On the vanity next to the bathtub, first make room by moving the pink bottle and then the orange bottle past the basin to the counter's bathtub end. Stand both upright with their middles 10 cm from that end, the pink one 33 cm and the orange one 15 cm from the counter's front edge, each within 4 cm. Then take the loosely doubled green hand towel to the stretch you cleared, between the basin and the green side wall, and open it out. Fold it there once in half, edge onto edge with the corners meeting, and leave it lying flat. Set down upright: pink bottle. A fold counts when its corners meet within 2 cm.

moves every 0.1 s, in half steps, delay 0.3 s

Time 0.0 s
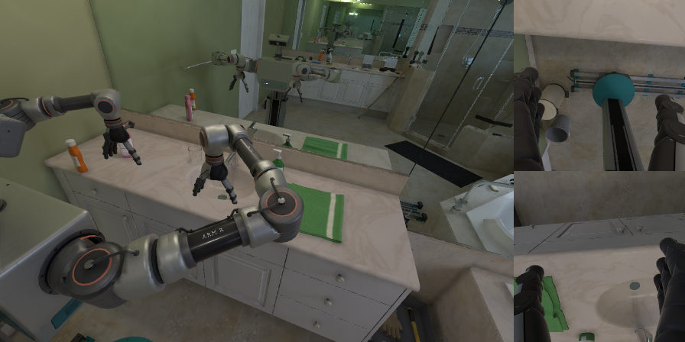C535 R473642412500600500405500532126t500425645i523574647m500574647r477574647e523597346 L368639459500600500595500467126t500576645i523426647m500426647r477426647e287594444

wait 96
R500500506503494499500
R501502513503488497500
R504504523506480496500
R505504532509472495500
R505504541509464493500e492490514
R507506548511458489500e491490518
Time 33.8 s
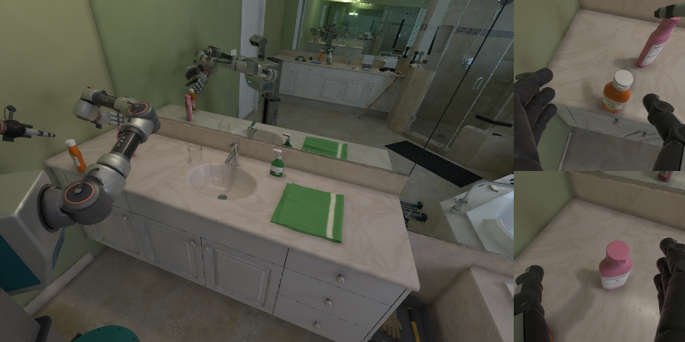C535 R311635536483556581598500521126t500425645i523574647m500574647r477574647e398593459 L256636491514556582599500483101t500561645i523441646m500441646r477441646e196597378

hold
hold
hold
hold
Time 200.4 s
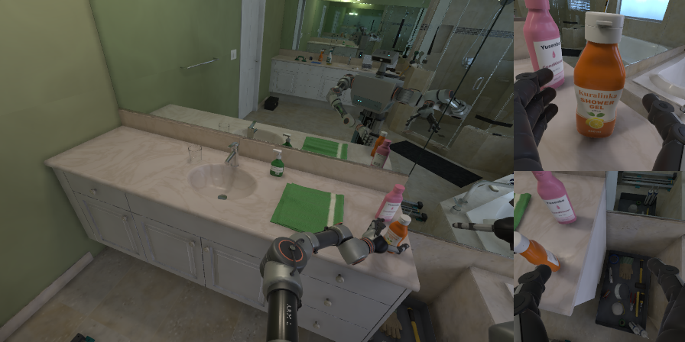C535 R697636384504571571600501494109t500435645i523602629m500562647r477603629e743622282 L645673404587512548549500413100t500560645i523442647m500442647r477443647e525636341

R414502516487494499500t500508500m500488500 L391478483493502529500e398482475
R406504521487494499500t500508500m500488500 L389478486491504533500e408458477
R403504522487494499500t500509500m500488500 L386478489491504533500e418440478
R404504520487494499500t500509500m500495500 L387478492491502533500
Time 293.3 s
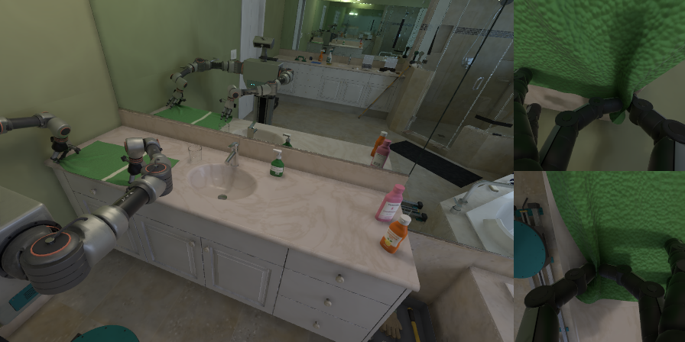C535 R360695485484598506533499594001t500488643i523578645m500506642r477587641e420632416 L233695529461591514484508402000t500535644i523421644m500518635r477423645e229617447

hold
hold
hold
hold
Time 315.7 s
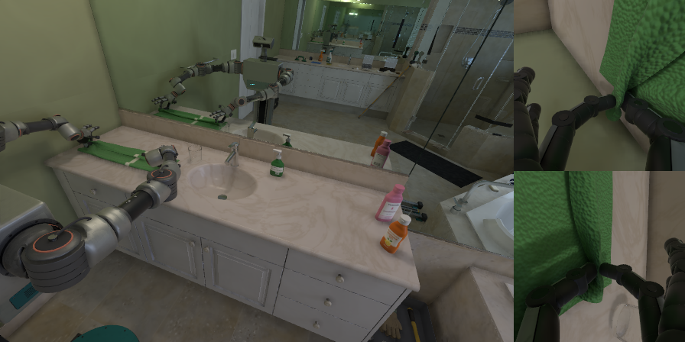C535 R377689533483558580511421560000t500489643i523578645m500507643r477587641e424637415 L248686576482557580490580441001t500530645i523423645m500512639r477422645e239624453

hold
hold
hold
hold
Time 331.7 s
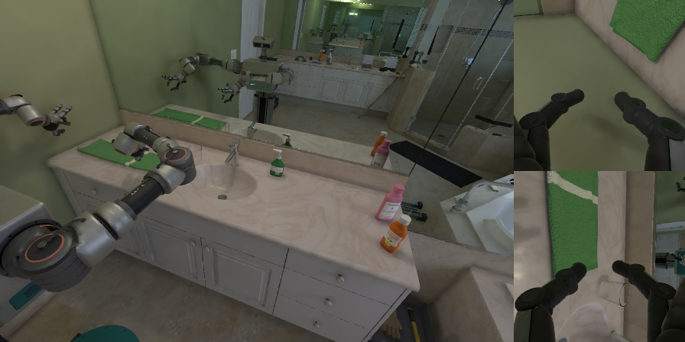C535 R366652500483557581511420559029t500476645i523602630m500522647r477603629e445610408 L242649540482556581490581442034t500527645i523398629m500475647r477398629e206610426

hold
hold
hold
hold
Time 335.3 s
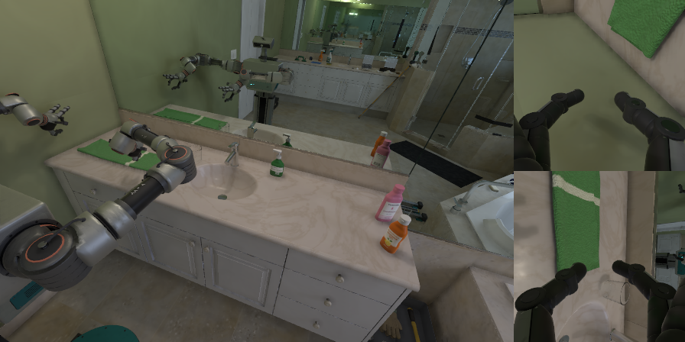C535 R365652498483558580511420560029t500476645i523602630m500522647r477603629e445608407 L242648539482557580490580441034t500527645i523398629m500475647r477398629e204610424

hold
hold
hold
hold
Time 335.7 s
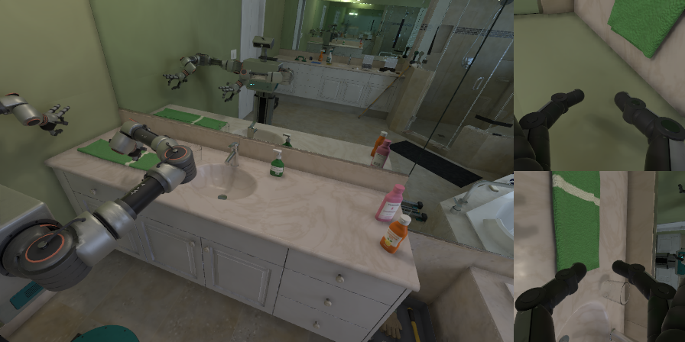C535 R365652498483558580511420560029t500476645i523602630m500522647r477603629e445608407 L242648539482557580490580441034t500527645i523398629m500475647r477398629e204610424

hold
hold
hold
hold
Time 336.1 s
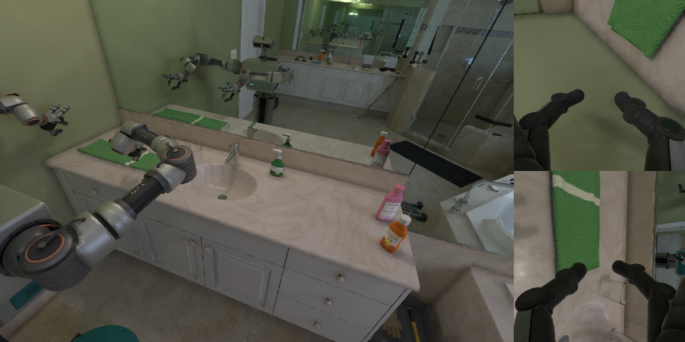C535 R365652498483558580511420560029t500476645i523602630m500522647r477603629e445608407 L242648539482557580490580441034t500527645i523398629m500475647r477398629e204610424

hold
hold
hold
hold
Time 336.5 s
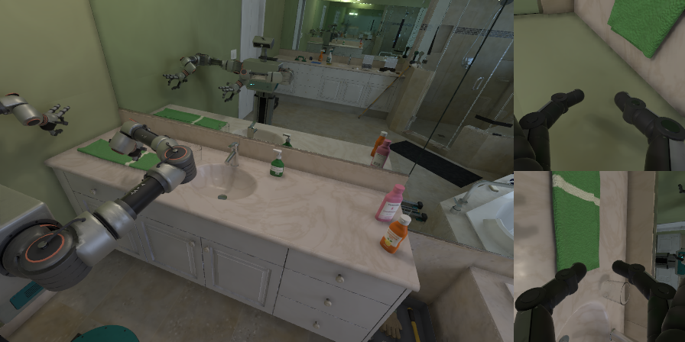C535 R365652498483558580511420560029t500476645i523602630m500522647r477603629e445608407 L242648539482557580490580441034t500527645i523398629m500475647r477398629e204610424

hold
hold
hold
hold
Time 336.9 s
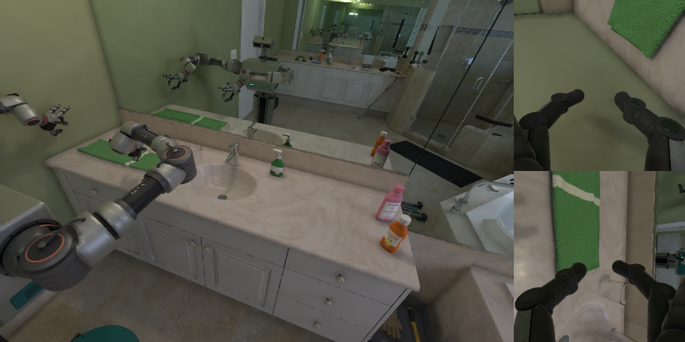C535 R365652498483558580511420560029t500476645i523602630m500522647r477603629e445608407 L242648539482557580490580441034t500527645i523398629m500475647r477398629e204610424

hold
hold
hold
hold
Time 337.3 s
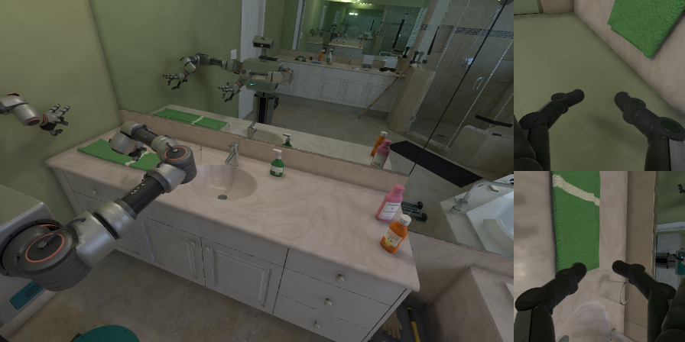C535 R365652498483558580511420560029t500476645i523602630m500522647r477603629e445608407 L242648539482557580490580441034t500527645i523398629m500475647r477398629e204610424

hold
hold
hold
hold
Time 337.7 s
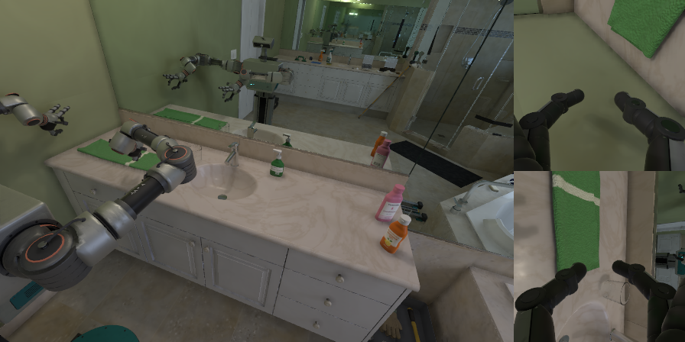C535 R365652498483558580511420560029t500476645i523602630m500522647r477603629e445608407 L242648539482557580490580441034t500527645i523398629m500475647r477398629e204610424

hold
hold
hold
hold
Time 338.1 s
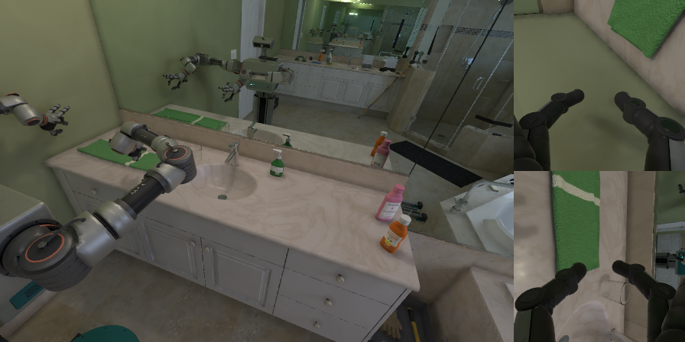C535 R365652498483558580511420560029t500476645i523602630m500522647r477603629e445608407 L242648539482557580490580441034t500527645i523398629m500475647r477398629e204610424

hold
hold
hold
hold
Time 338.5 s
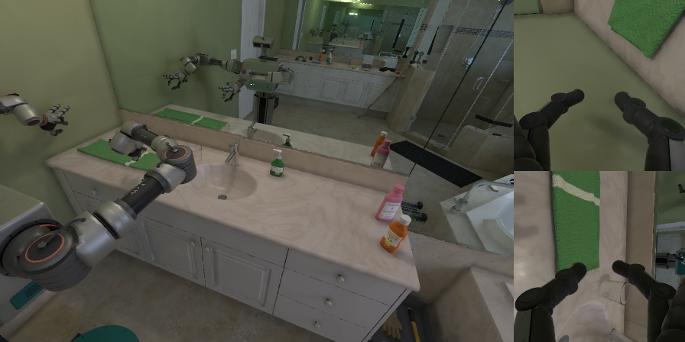C535 R365652498483558580511420560029t500476645i523602630m500522647r477603629e445608407 L242648539482557580490580441034t500527645i523398629m500475647r477398629e204610424

hold
hold
hold
hold
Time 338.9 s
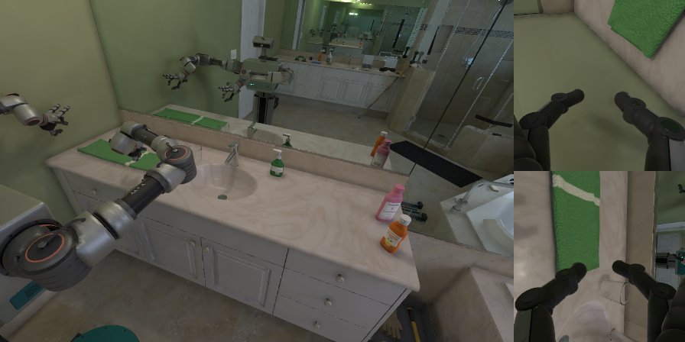C535 R365652498483558580511420560029t500476645i523602630m500522647r477603629e445608407 L242648539482557580490580441034t500527645i523398629m500475647r477398629e204610424

hold
hold
hold
hold
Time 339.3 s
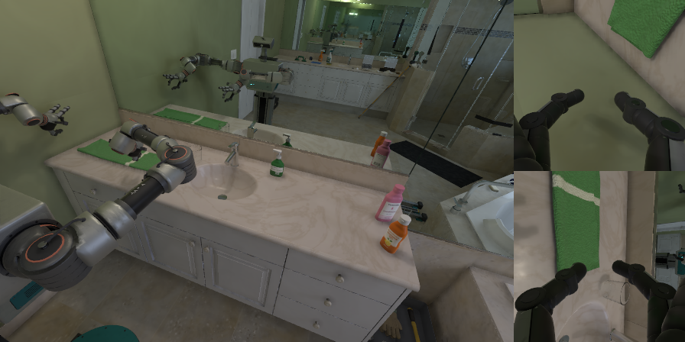C535 R365652498483558580511420560029t500476645i523602630m500522647r477603629e445608407 L242648539482557580490580441034t500527645i523398629m500475647r477398629e204610424

hold
hold
hold
hold
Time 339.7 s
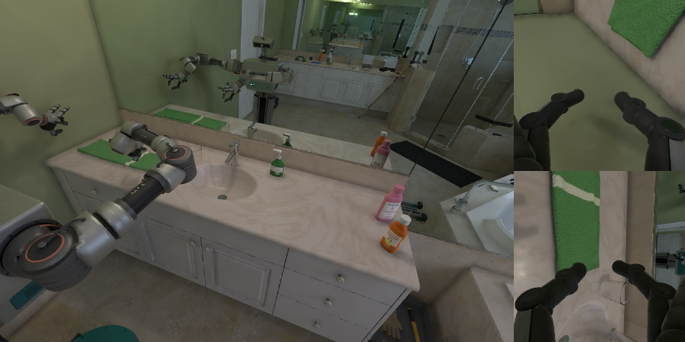C535 R365652498483558580511420560029t500476645i523602630m500522647r477603629e445608407 L242648539482557580490580441034t500527645i523398629m500475647r477398629e204610424

hold
hold
hold
hold
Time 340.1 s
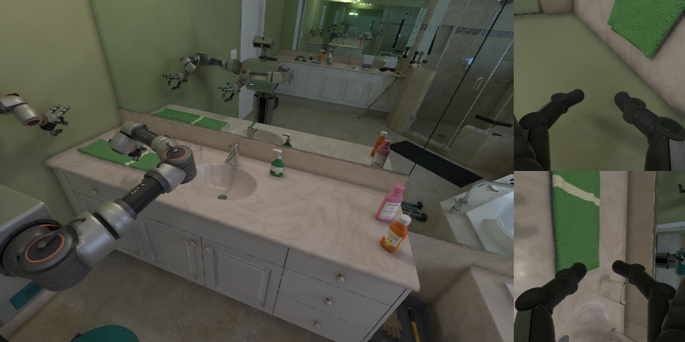C535 R365652498483558580511420560029t500476645i523602630m500522647r477603629e445608407 L242648539482557580490580441034t500527645i523398629m500475647r477398629e204610424

hold
hold
hold
hold
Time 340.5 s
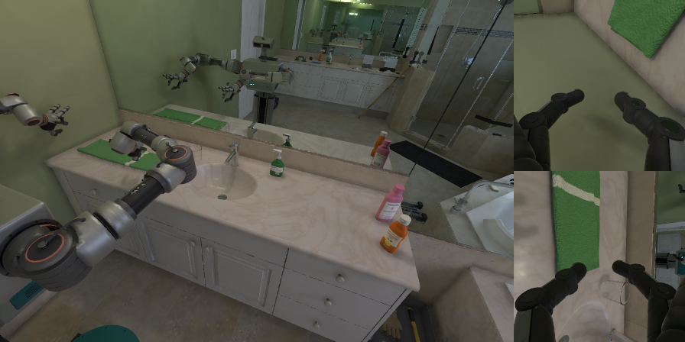C535 R365652498483558580511420560029t500476645i523602630m500522647r477603629e445608407 L242648539482557580490580441034t500527645i523398629m500475647r477398629e204610424

hold
hold
hold
hold
